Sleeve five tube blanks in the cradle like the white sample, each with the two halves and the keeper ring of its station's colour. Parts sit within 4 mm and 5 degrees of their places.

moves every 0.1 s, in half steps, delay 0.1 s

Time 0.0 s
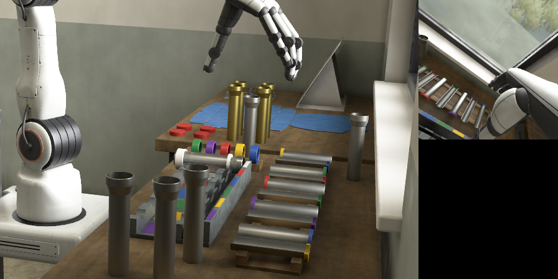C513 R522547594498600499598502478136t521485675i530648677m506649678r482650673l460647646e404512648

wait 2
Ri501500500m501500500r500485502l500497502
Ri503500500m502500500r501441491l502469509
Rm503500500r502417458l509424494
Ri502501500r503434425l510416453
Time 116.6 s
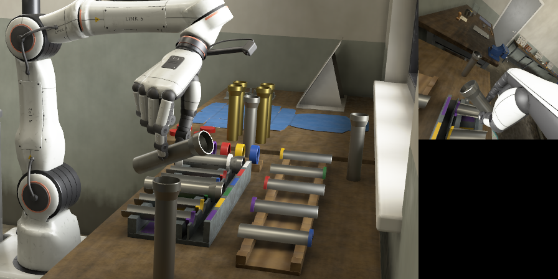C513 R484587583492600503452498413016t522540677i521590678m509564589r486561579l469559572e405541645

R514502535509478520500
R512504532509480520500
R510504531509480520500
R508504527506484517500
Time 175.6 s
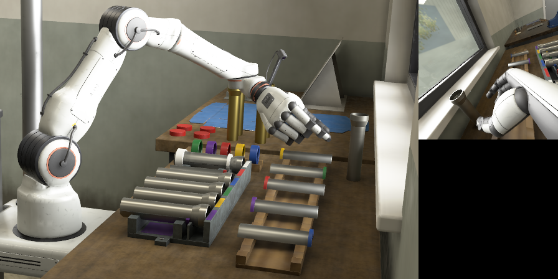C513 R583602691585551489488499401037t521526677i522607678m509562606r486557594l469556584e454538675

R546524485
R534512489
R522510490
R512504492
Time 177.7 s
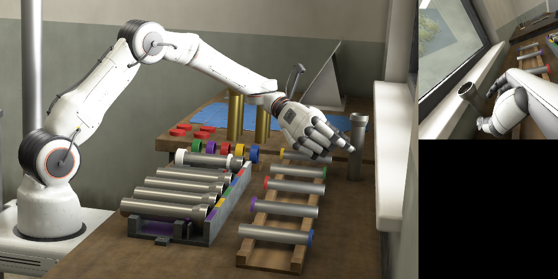C513 R596607688587548489488500401037t521526677i522607678m509562606r486557594l469556584e462544676

R510498498
R510498498
R508496498
R504498498
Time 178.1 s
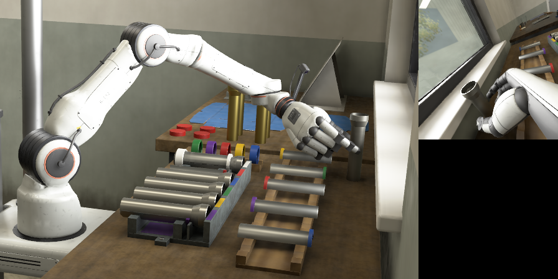C513 R599607688587548489488500401037t521526677i522607678m509562606r486557594l469556584e464546677

hold
R499496498
hold
Rt500502500i499498500
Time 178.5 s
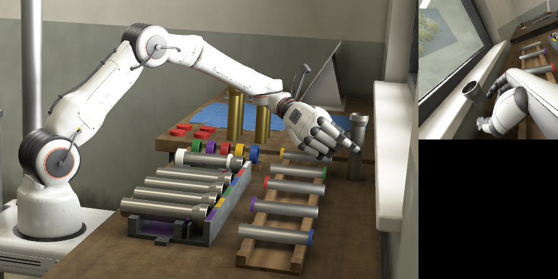C513 R599607688587548489488500401037t521526677i522607678m509562606r486557594l469556584e464546677

Rt500506500i499494500
R500498500t500506500
R502500499t500505500i500493500
R499500498500502500500t500504500i500493500
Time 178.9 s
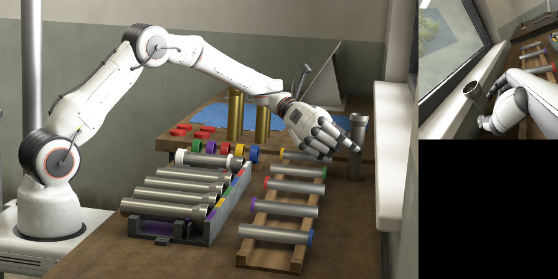C513 R600607688587548489488500401027t521533677i521601679m509562605r486557594l469556584e464546677

Rt500504500i500493500
R497496499t500504500i500493500
Rt500505500i500493500
Rt500505500i500493500
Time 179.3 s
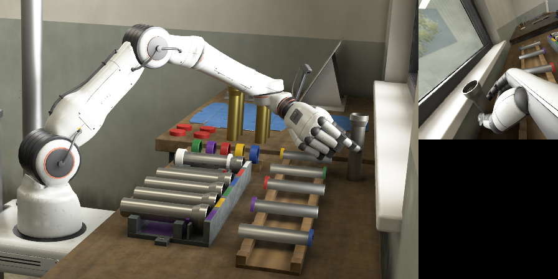C513 R600607688587548488487500401018t521537677i521593679m509562605r486557594l469556584e465547677

Rt500501500i500498499
Rt500506498i501491497m500500499r500500499
Rt501515496i502483495m500500496r500500496l501501497
Rt502524493i504476492m500499495l501501496
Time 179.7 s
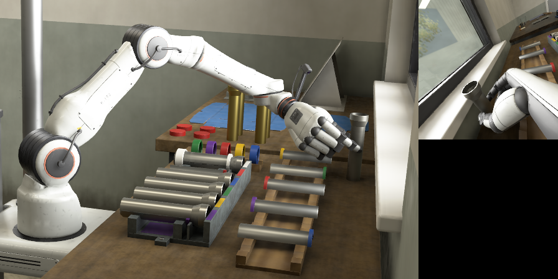C513 R600607688587548488487500401017t521538677i522590678m509562604r486557592l470556583e465547677

Ri504477493m500500495r500500496
Rm500500495r500500496l501501497
Rm500500496r500500496l501501497
Rm500500496r499501496l500501497
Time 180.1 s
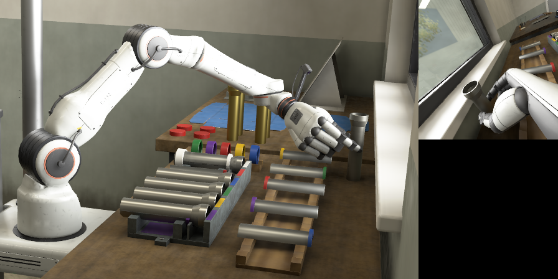C513 R600607688587548488487500401016t521539676i522590678m509562598r486557587l471557578e465547677

Rm500500496r499501496l500500497
Rm500500496r500501496l500501497
Rm500500496r500501496l500501497
R497490499m500501496l500501497
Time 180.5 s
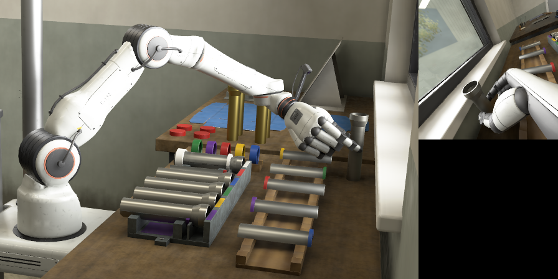C513 R600607688587548488487500401016t521539676i522590678m509562592r486558582l470559574e465547677

R496480500r499502498
R493468499
R488456499
R487444500t503523494m500501499r500502499
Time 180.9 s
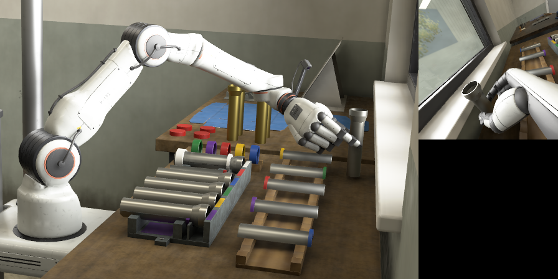C513 R599601688587548488487499401016t520539676i522590678m509563590r486560580l469559573e463545676

R482436499
R472436496501500506500
R458442486501500513500
R445452477504502518500
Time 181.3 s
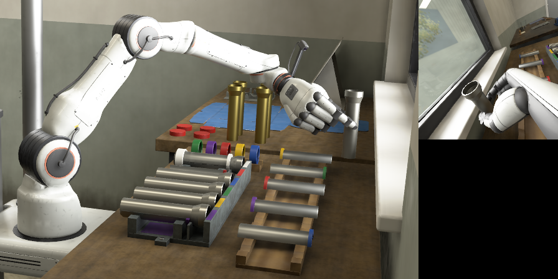C513 R593589687584553489487499401017t520539676i522590678m510564589r486561580l469559572e457539673

R436462470504502522500
R435472468505502524500
R433474469505504526500t504523494
R431474470504504527500
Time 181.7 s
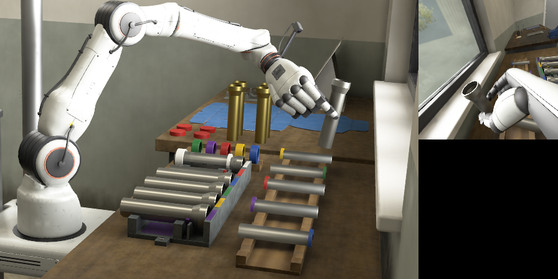C513 R578583681573567490486501401017t521539676i522590678m510564589r486561580l469559572e447531666

R433476469504504527500
R431484466505504526500
R430492464505502526500
R429496465504502529500
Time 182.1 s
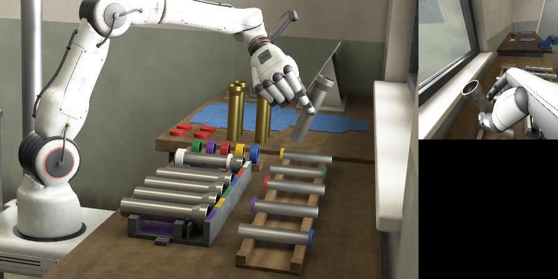C513 R562580675559581492485501401017t521539676i522590678m510564589r486561580l469559572e439527660

R429500465504504529500
R429502465504504529500
R429502466504504529500
R431500470504502529500
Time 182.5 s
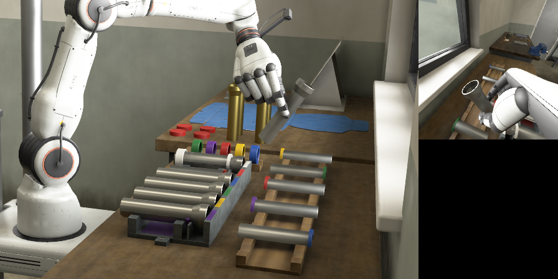C513 R546581668541591495483502402017t522539676i522590678m510564589r486561580l469559572e432524654

R432498467504502529500
R432498467504504529500
R433504469504504529500
R435512473505504531500
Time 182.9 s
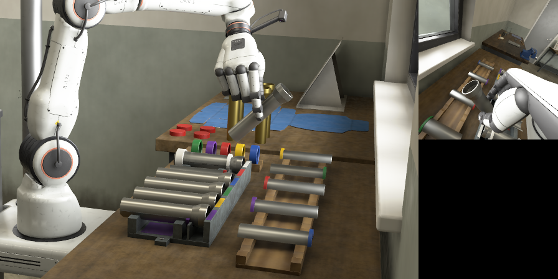C513 R530582661521598498481502402017t522539676i522590678m510564589r486561580l469559572e426522650

R434520477504504533500
R440524479503504531500
R445524481503504531500
R447526480504504533500
